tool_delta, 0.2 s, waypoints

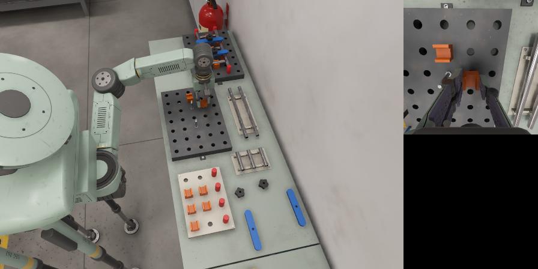R 4 931 784, 0 100 -1, 98 0 20, 29. Base. Camera 1006, 0 84 55, 100 0 0

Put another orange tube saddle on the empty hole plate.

R500500505500500500472
